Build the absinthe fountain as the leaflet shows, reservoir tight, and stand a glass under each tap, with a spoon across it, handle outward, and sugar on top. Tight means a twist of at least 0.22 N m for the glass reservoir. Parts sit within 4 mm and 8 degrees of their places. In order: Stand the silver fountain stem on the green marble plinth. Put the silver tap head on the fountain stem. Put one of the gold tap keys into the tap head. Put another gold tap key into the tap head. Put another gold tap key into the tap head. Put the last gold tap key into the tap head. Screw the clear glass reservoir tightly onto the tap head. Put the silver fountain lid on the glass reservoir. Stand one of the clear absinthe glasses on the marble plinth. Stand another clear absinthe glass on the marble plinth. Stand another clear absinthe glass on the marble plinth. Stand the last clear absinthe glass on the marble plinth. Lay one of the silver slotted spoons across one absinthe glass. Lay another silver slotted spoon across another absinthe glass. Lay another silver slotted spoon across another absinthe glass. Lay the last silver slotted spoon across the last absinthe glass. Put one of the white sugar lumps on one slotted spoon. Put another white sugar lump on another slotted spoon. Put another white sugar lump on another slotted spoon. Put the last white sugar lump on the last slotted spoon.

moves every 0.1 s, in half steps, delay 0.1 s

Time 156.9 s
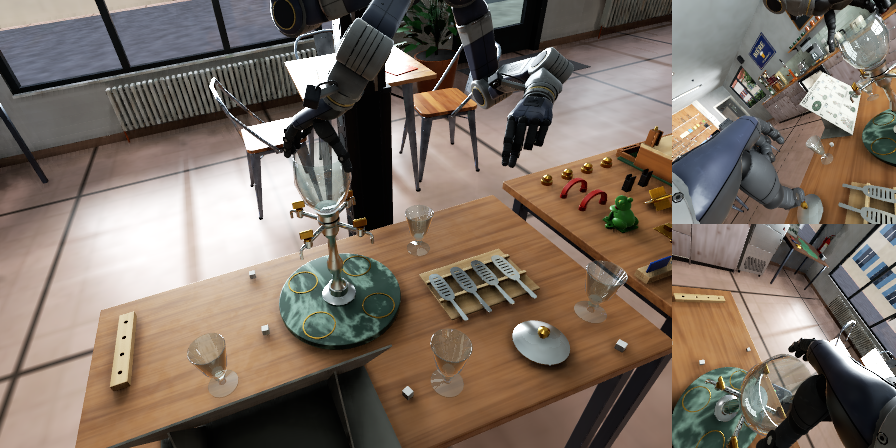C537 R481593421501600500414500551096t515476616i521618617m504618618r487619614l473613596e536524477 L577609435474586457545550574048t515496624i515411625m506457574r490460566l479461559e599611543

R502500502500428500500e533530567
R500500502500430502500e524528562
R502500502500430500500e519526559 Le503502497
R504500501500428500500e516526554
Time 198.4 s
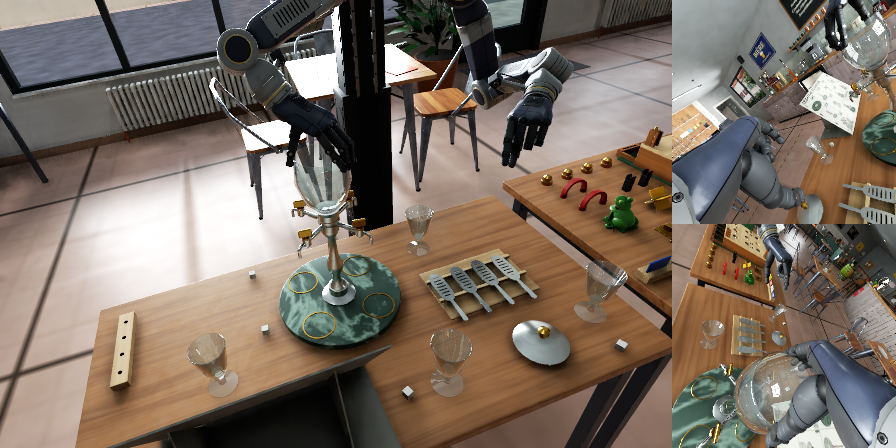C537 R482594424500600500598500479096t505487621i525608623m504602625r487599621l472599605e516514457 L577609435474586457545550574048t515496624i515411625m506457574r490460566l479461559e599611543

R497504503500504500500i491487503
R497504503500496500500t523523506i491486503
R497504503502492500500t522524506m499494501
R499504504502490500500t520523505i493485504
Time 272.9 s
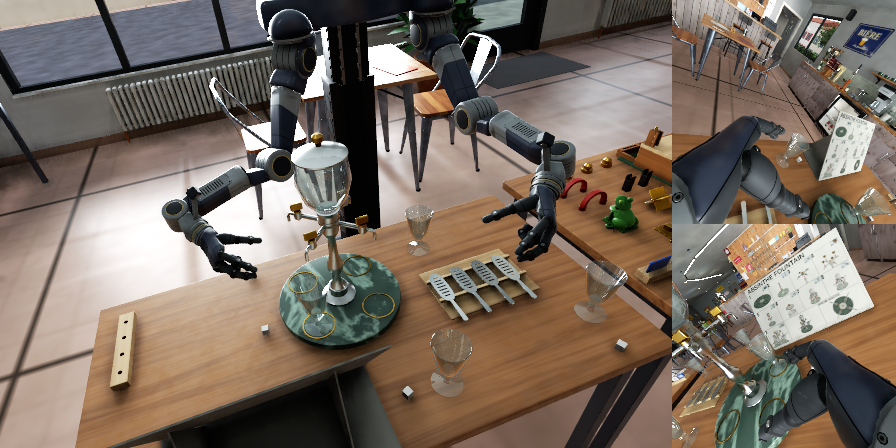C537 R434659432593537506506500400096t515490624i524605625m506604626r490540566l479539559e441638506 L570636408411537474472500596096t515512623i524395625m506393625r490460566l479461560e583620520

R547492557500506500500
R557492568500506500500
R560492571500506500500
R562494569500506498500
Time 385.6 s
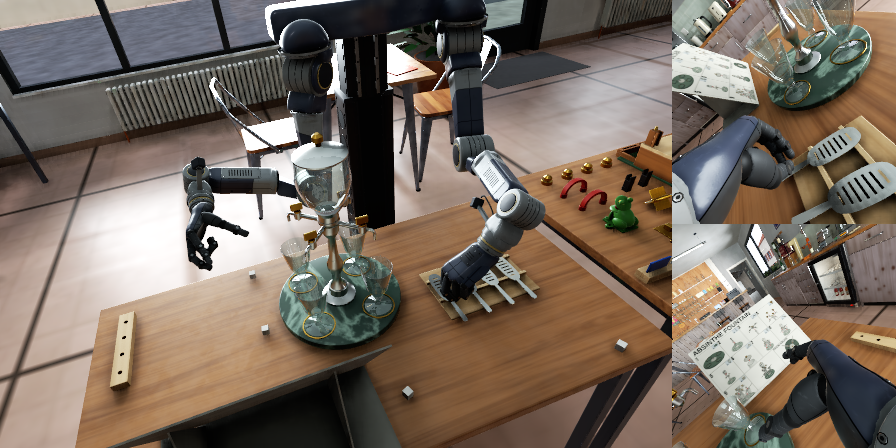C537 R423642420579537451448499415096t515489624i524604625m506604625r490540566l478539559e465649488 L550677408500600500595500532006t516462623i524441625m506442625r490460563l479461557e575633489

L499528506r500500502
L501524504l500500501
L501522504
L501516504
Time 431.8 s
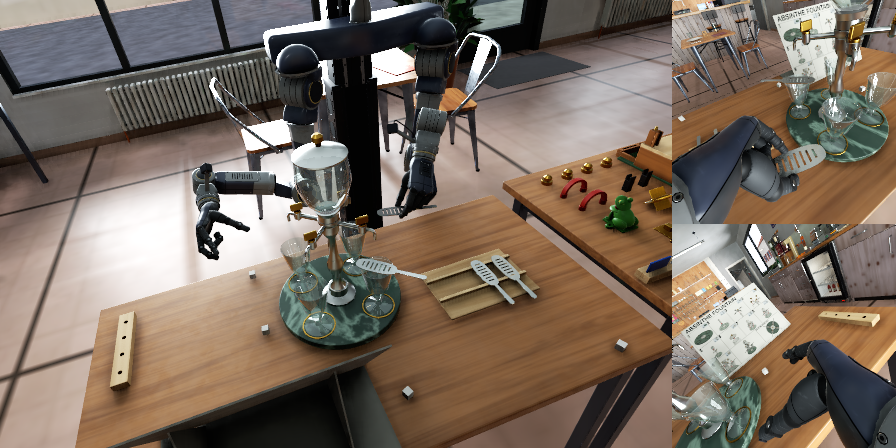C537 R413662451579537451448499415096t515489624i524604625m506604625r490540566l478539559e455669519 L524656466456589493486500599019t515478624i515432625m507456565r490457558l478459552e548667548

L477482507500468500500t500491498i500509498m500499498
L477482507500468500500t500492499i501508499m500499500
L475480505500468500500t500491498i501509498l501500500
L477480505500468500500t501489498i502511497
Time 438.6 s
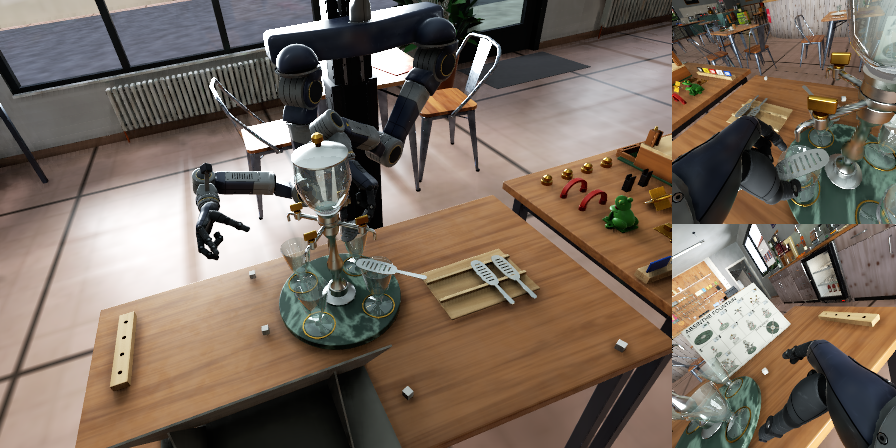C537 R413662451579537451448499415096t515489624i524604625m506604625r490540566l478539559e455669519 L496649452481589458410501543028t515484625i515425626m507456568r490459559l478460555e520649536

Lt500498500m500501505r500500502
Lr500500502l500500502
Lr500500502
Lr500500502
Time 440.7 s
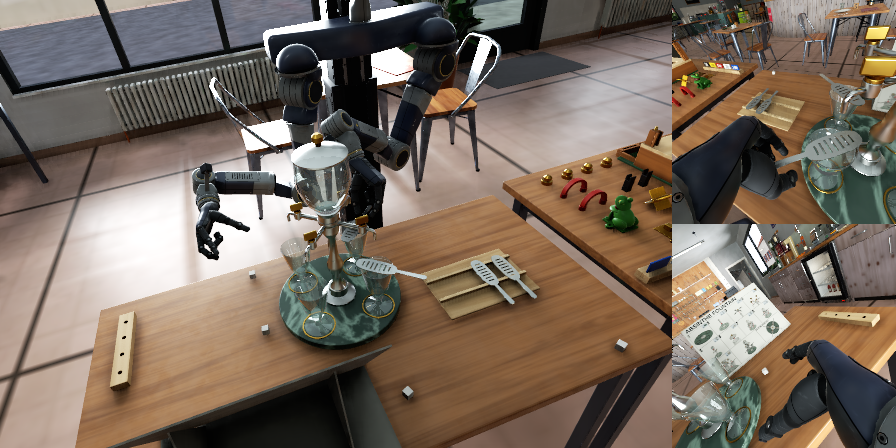C537 R413662451579537451448499415096t515489624i524604625m506604625r490540566l478539559e455669519 L502655464481589459410501543012t515473624i515434625m507457574r490460566l479461560e527658545

hold
hold
L502498500
hold
L502498502
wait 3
Lt500493500i501507500
Lt500498500i500501500l500500499
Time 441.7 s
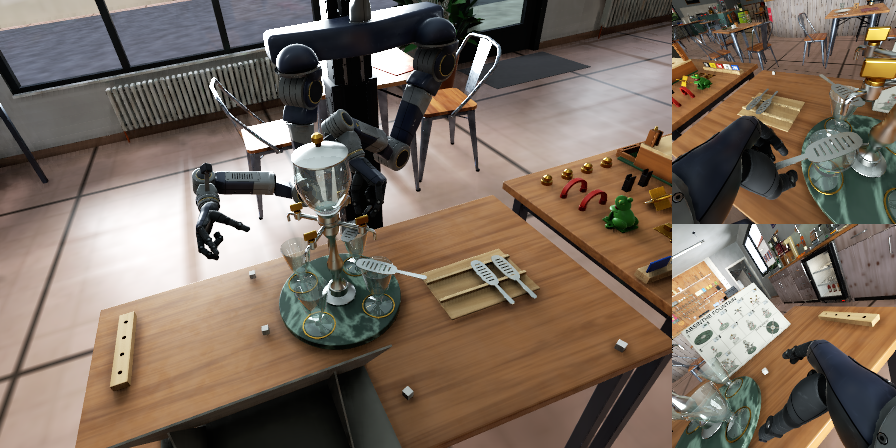C537 R413662451579537451448499415096t515489624i524604625m506604625r490540566l478539559e455669519 L502655464481589459410501543012t515473624i515434625m507457574r490460566l479461560e527658545

Lt500494499i501506499m500500498r500500498l500500498
Lt500497500i500504500m500499500r499500500l500501500
Li500503501
Li500502501r500500501l500500501
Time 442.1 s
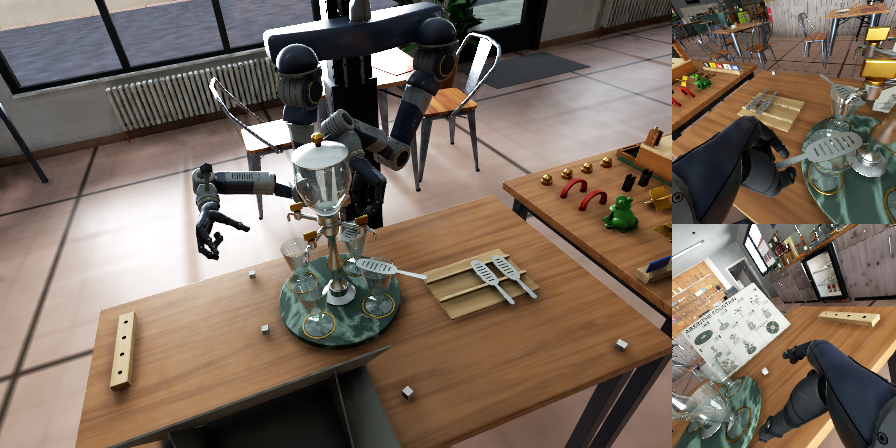C537 R413662451579537451448499415096t515489624i524604625m506604625r490540566l478539559e455669519 L502655464481589459410501543004t515467624i516439625m507457573r490460565l479461559e527658545

Lt500497500i501503500
Li501504499
Lt500493498i501508497m500501497r500500497l500500498
Lm500500497l501500497
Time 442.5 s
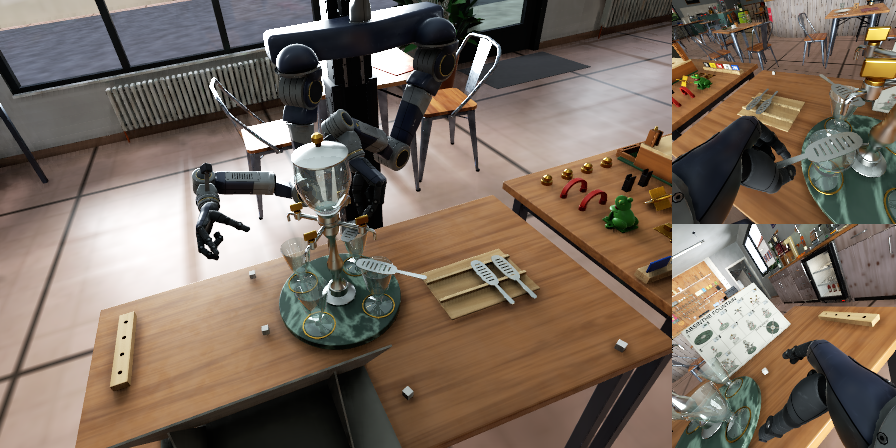C537 R413662451579537451448499415096t515489624i524604625m506604625r490540566l478539559e455669519 L502655464481589459410501543001t515465624i516442625m507456574r490460566l479461560e527658545

Lm500500497r500500497
Li501505499m500500497r500500497l501499497
Lt500499500m500500497r500500497
Lm500500497l500500498
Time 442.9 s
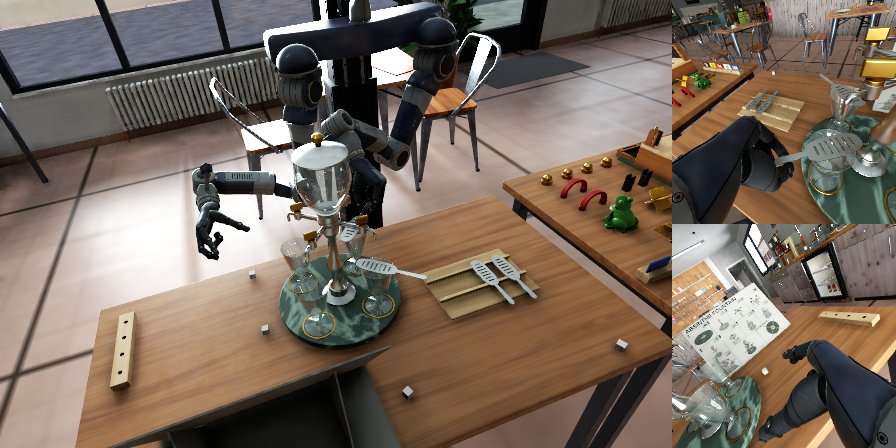C537 R413662451579537451448499415096t515489624i524604625m506604625r490540566l478539559e455669519 L502655464481589459410501543000t515461623i517448624m507456570r490460562l479460556e527658545

Lt500503502i499496502m500500505r500500505l500501504
Lt500500501i499499500m500500505r500500505l500501504
Lt500496499i500503499m500500501r500499501l500500501
L502498502i501503499m500500497r500500497l500500498
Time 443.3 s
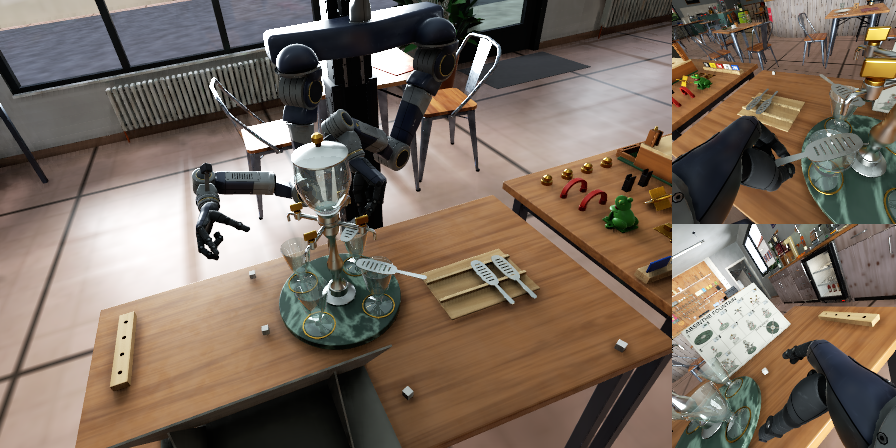C537 R413662451579537451448499415096t515489624i524604625m506604625r490540566l478539559e455669519 L502655464481589458410501543000t515462624i516446625m507456573r490460565l479461559e527658545

L502496502t500498499r500500497
L500494502m500500498r500499498l500499498
L500494502t500501500i499499500l500499499
L500496502i499498500m500500501r500499500
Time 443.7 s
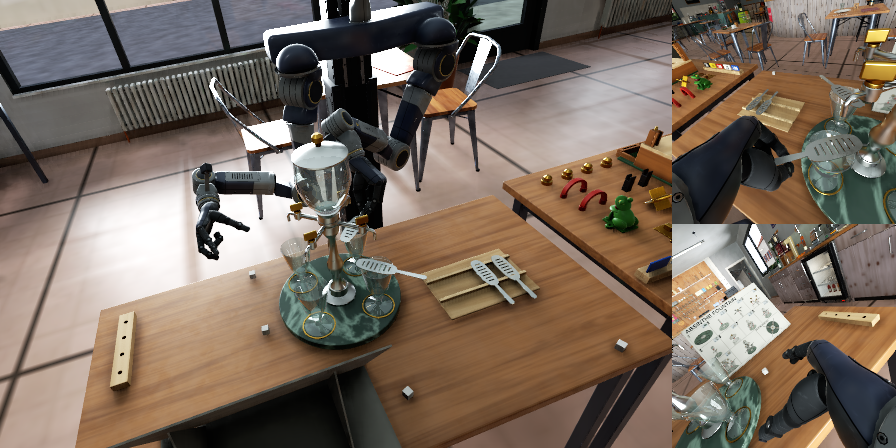C537 R413662451579537451448499415096t515489624i524604625m506604625r490540566l478539559e455669519 L502654464481589458410501543000t515461623i517447624m507456569r490459562l479460556e527658544

Lt500501501r500500501l500500501
Lt500499500i500501500
Lt500498500
Lm500500499r500500499l501500499
L504498501500502500500i500503499m500500498
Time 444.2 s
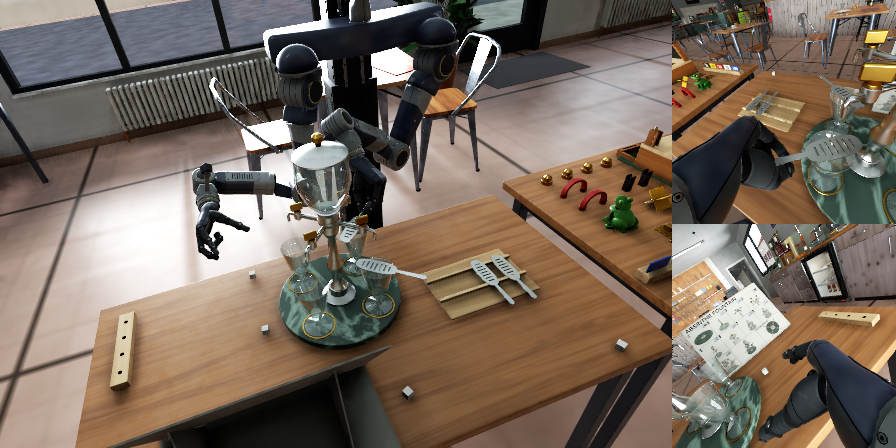C537 R413662451579537451448499415096t515489624i524604625m506604625r490540566l478539559e455669519 L502654464481589459410501543000t515461624i516446625m507456570r490459562l478460556e526657544

L508500498500508500500t500499500i500502500
L513500495500514500500t501500500i500501500
L519502492500520500500m500500501r499500501l500500501
L524502487500526500500
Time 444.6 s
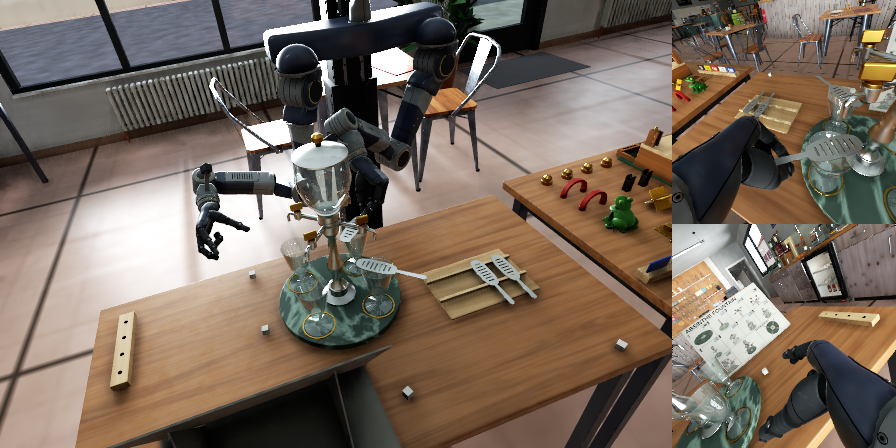C537 R413662451579537451448499415096t515489624i524604625m506604625r490540566l478539559e455669519 L503654463480589459411501546000t515461624i516447625m507456569r491459561l479460555e528658544

L525502482500530502500m500500502r500500502l500500502
L525502482500530502500m500500502
L521502483498528500500t499500500
L518502488498524500500i500499500m500500502r500501501
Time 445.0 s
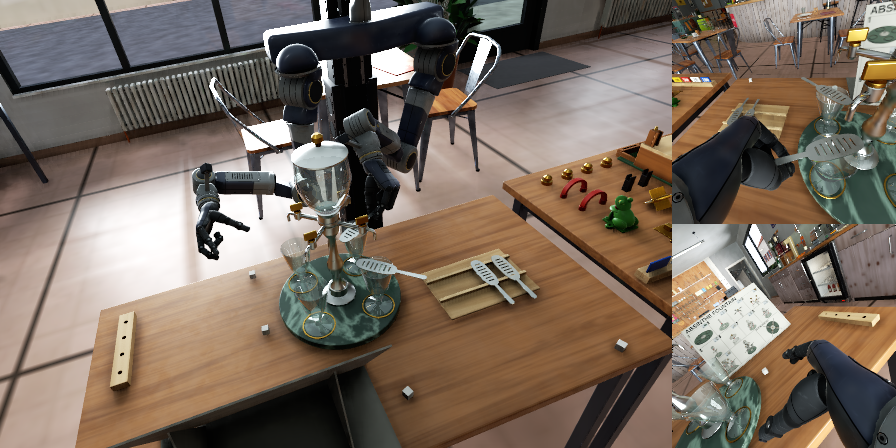C537 R413662451579537451448499415096t515489624i524604625m506604625r490540566l478539559e455669519 L508655459471589466424500565000t516461624i516447625m507456571r490459563l479460557e534661545

L512500491500516500500l500501501e507504503
L510500498500510500500t500501500i500497500
L507500503r500500501
L508498507
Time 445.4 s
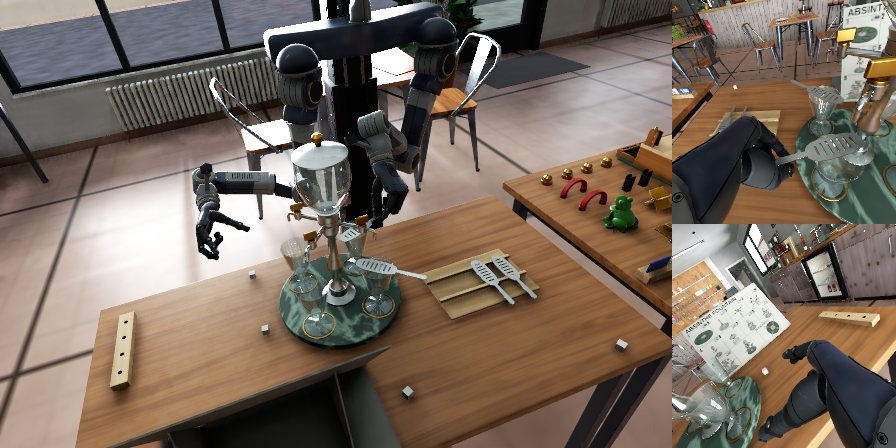C537 R413662451579537451448499415096t515489624i524604625m506604625r490540566l478539559e455669519 L511655457467589470433500574000t515461624i516446625m507456572r490460564l479461558e536663545

L508496507
L506498507t500496499i500504499r500500499
Lm500500498r500499498l500499498
L499498504500496500500m500500497r500500497
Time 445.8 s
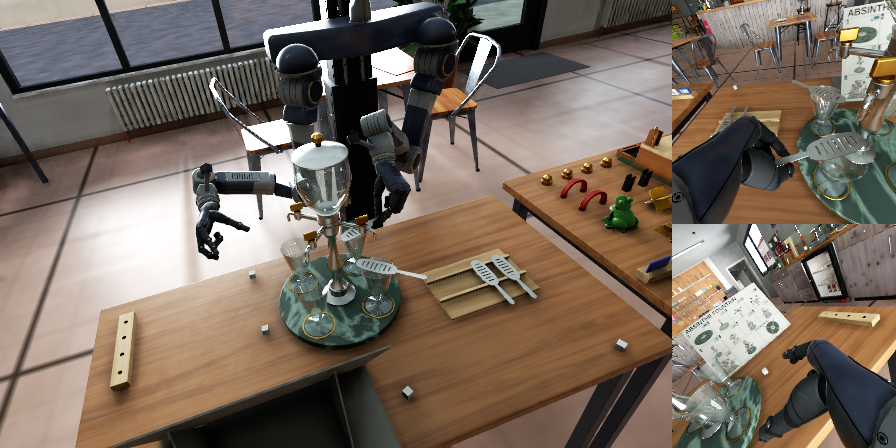C537 R413662451579537451448499415096t515489624i524604625m506604625r490540566l478539559e455669519 L512655458466589470434500575000t515462624i516444625m507456572r490460565l478461558e537663546

L497498507500492500500i501504500l501499498
L492498512500488500500m500500498r500500498l501500498
L485498517500480500500i500503500
L480500521500474500500t501499500i500501500
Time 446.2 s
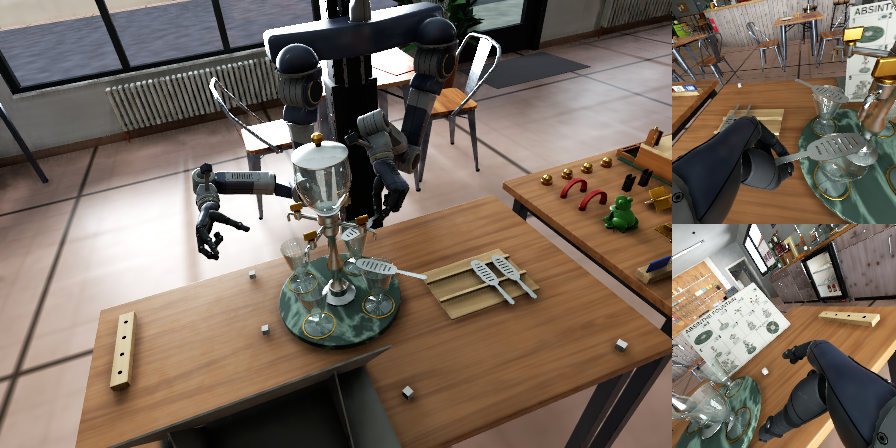C537 R413662451579537451448499415096t515489624i524604625m506604625r490540566l478539559e455669519 L511655459468589468430500571000t515460624i517447625m507456570r490460562l479460556e536663546

L478500523500470500500m500500501r500500501l500500501
L476498521500470500500t501500500
L476498520500472500500m500500502r500500502l500500502
L481498516500476498500
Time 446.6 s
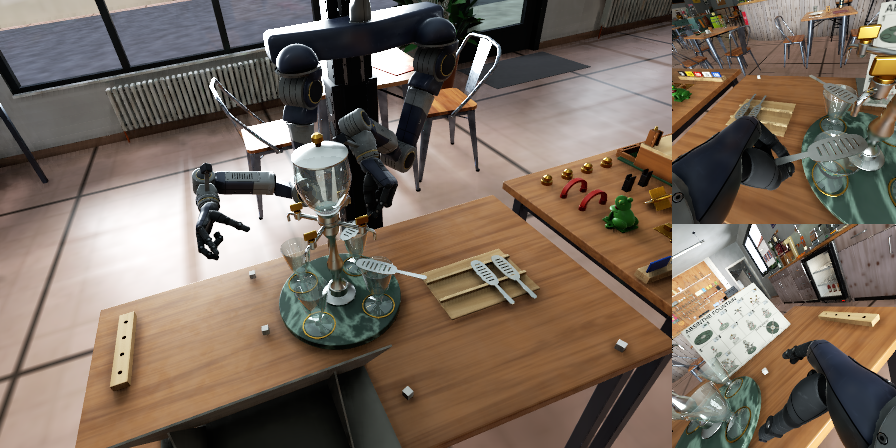C537 R413662451579537451448499415096t515489624i524604625m506604625r490540566l478539559e455669519 L507655463475589462416500555000t515461624i517447625m507456570r490459562l479460556e531661546

L488498511500484500500m499500502r500500502
L493500506500492500500l500500501
L498500502500496500500
Li499500500m500500501
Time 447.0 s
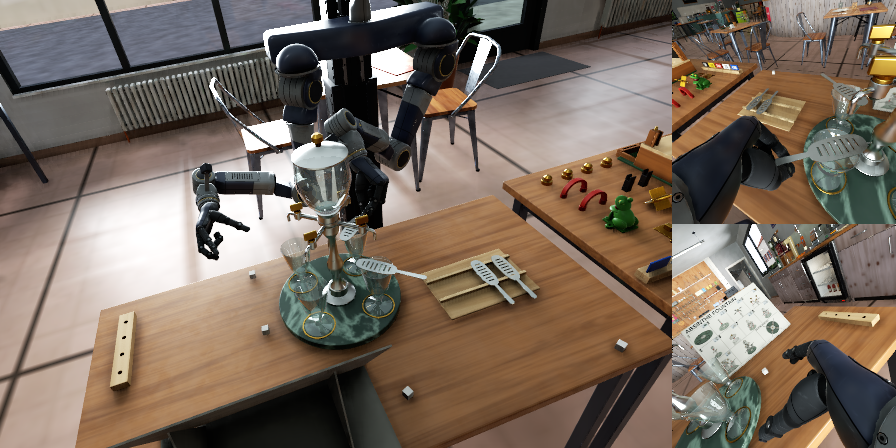C537 R413662451579537451448499415096t515489624i524604625m506604625r490540566l478539559e455669519 L504655465481589459410501543000t515462624i517447625m506456572r491460564l479460557e528659546

hold
hold
L501500504500498500500l500501501
L501500504500496500500
L501500504500494500500r500500501
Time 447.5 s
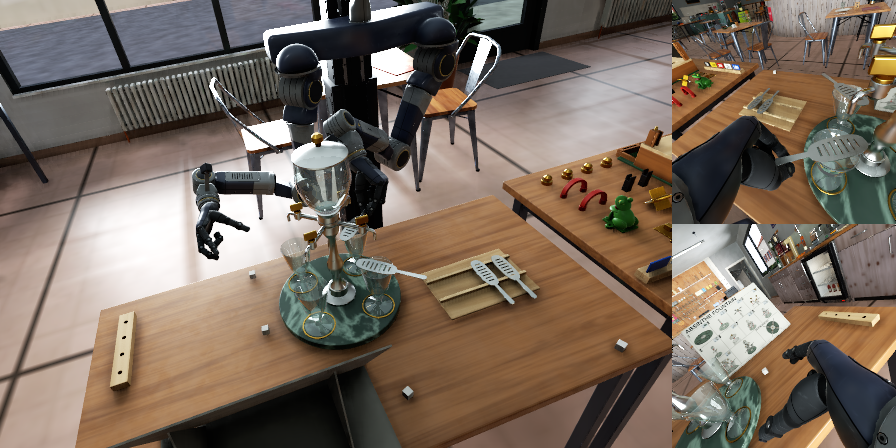C537 R413662451579537451448499415096t515489624i524604625m506604625r490540566l478539559e456669519 L504655465482589459409501542000t515461624i516446626m506456573r491459564l479460558e527658546

L501498504500494500500
L501498504500494500500
L503498503500494500500
L503498503500494500500
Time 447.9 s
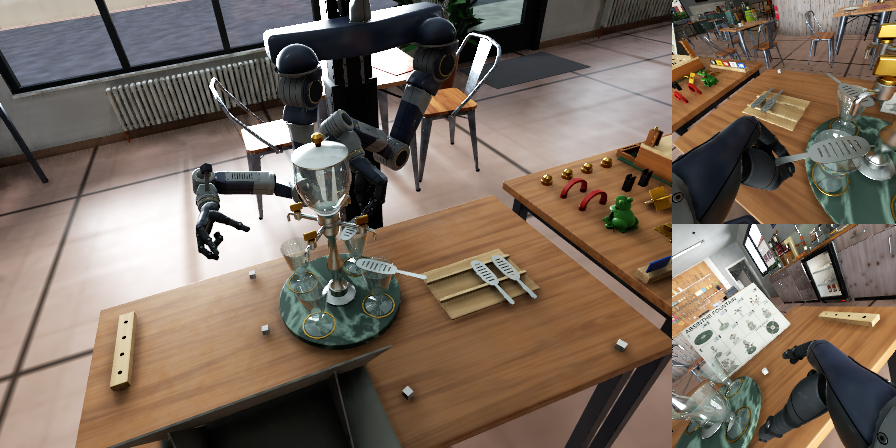C537 R413662451579537451448499415096t515489624i524604625m506604625r490540566l478539559e455669519 L504655465484589458408501538000t515461624i516446626m506456573r491460565l478461559e526658545

hold
L501498504498498500500
hold
hold
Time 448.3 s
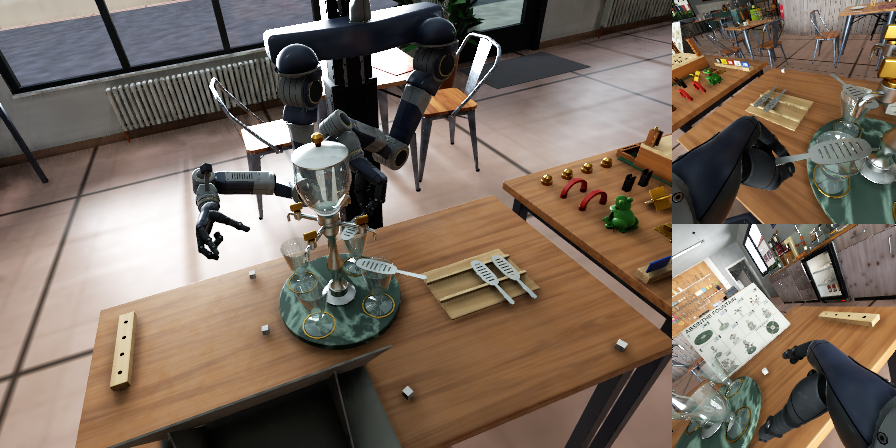C537 R413662451579537451448499415096t515489624i524604625m506604625r490540566l478539559e455669519 L504655465485589457406501535000t515461624i516446626m506456573r491460565l478461559e526657545

hold
L500500502500498500500
L500502502500496500500
L500502502500494500500
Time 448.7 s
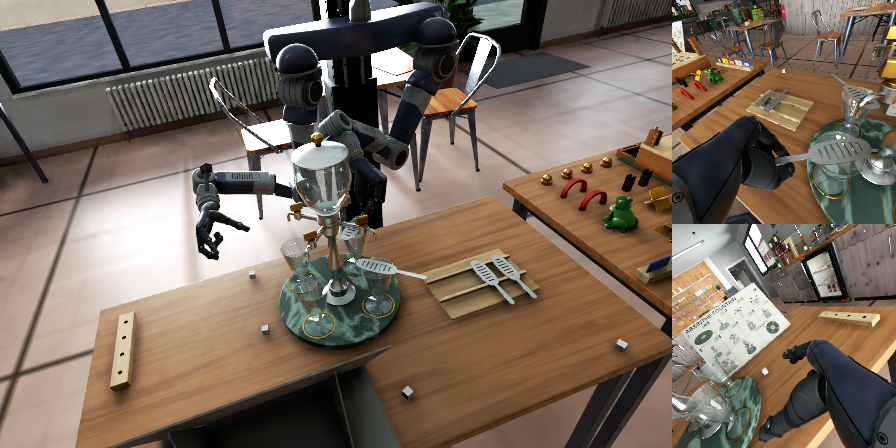C537 R413662451579537451448499415096t515489624i524604625m506604625r490540566l478539559e455669519 L504655465485589457406501534000t515461624i516446626m506456573r491460565l478461559e526657545

L500502502500492500500
L500502502500492500500
L500502502500494500500
L500500502500494502500e489496504
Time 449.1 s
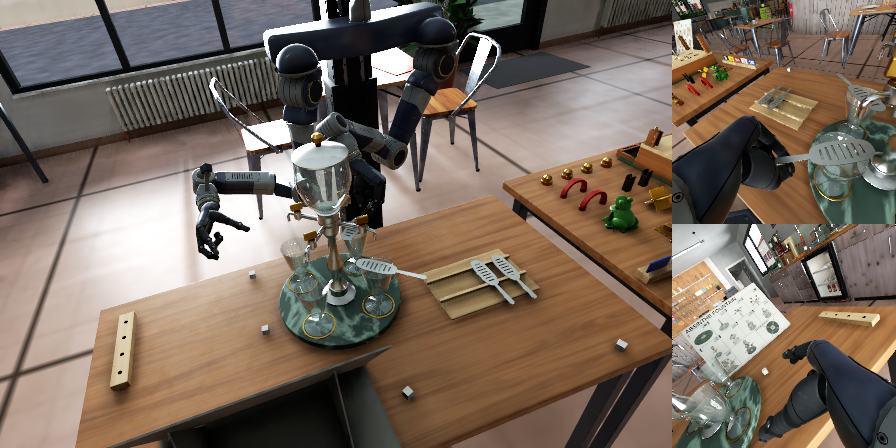C537 R413662451579537451448499415096t515489624i524604625m506604625r490540566l478539559e455669519 L504656465488589456404501529000t515461624i516446626m506456573r491460565l478461559e525657545

L500500502
L500500502500498500500
hold
L503500503
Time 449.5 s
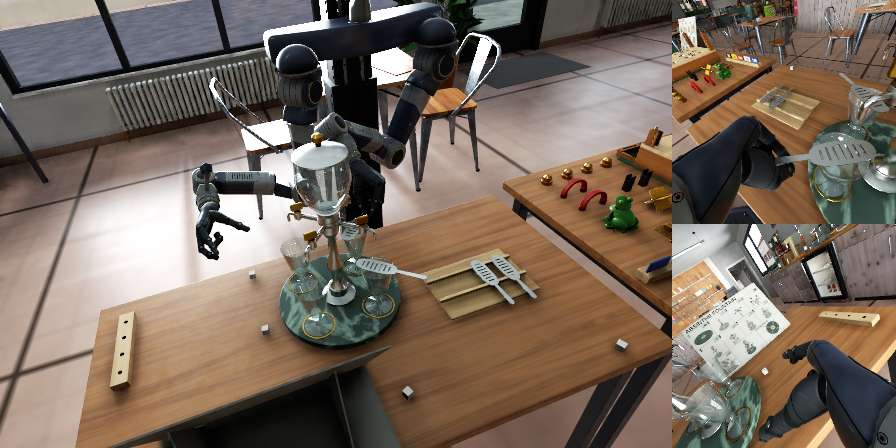C537 R413662451579537451448499415096t515489624i524604625m506604625r490540566l478539559e455669519 L504657465488589456404500527000t515461624i516446626m506456573r491460565l478461559e523656545

hold
hold
hold
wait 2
L502502502
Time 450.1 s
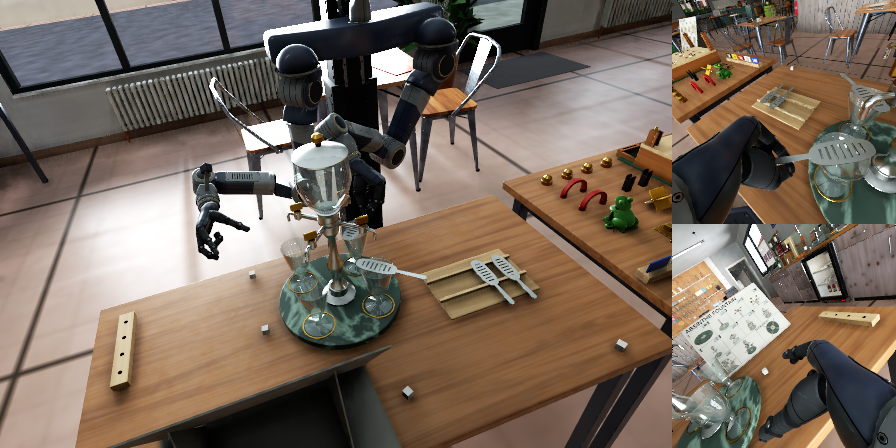C537 R413662451579537451448499415096t515489624i524604625m506604625r490540566l478539559e455669519 L504657465488589456404501527000t515461624i516447626m506456573r491460565l478461559e524656545

hold
hold
hold
Lt500502500i500498500m500500501
Lt499510501i499490501
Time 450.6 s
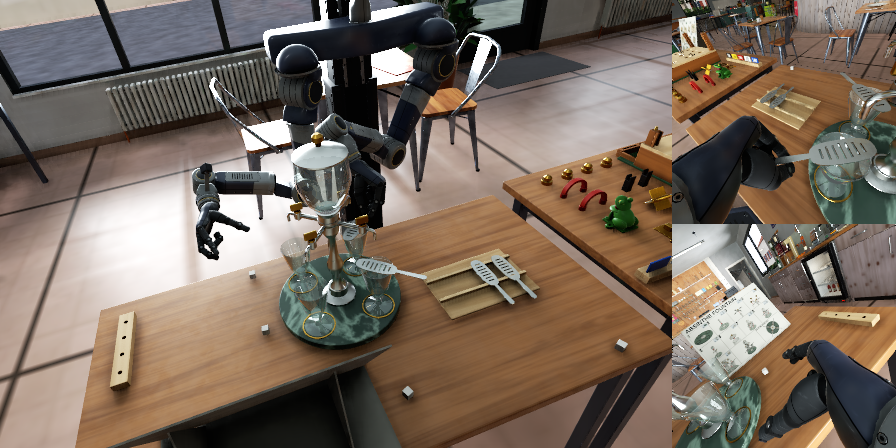C537 R413662451579537451448499415096t515489624i524604625m506604625r490540566l478539559e455669519 L504657465488589456404501527000t515461624i516446626m506456573r491460565l478461559e524656546

Lt500519501i499480501m500500501r500500501l501500501
Lt500520500i499479499m500500501
L500500502i499485499
hold
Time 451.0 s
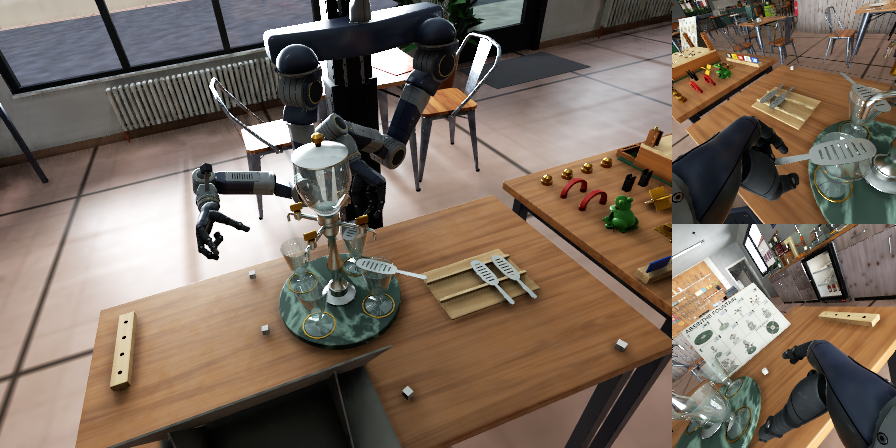C537 R413662451579537451448499415096t515489624i524604625m506604625r490540566l478539559e455669519 L504657465488589456404501527023t515480625i515427626m506456574r491460566l479461560e524656546

Lt500502500
hold
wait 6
L500492502e491496504
L503484503
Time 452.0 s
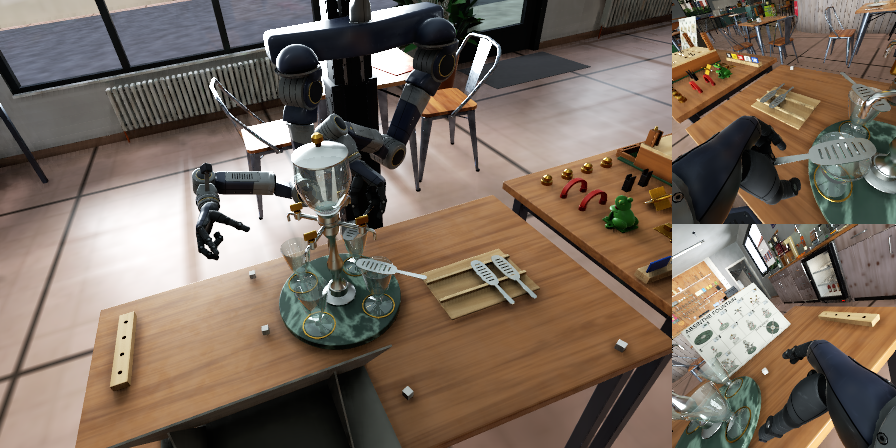C537 R413662451579537451448499415096t515489624i524604625m506604625r490540566l478539559e455669519 L504657465488589456404501527029t515483624i515423625m506456574r491460566l479461560e524656546

L503474505e481490508
L507468505498502500500e476488513
L511468506498508500500e483492516
L517472504497512503500
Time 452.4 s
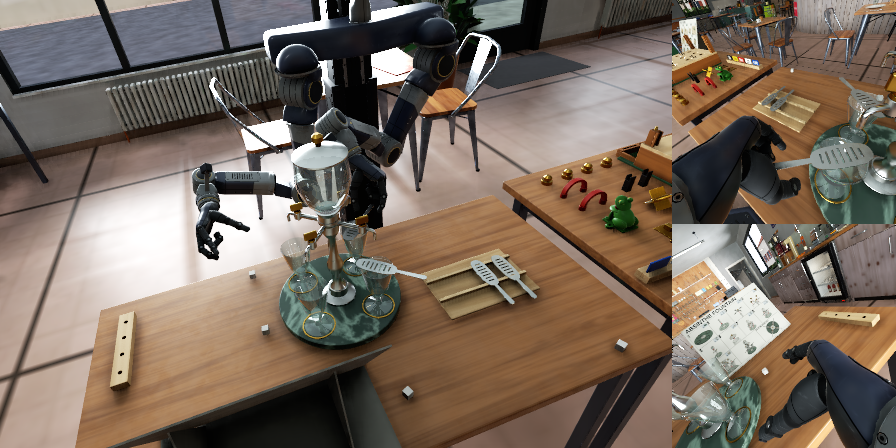C537 R413662451579537451448499415096t515489624i524604625m506604625r490540566l478539559e455669519 L504652466488589456404500527029t515483624i515423625m506456574r491459566l479461560e520654547

L525480501495518503500
L530488498493524504500
L532492495491526506500
L533494493489528506500
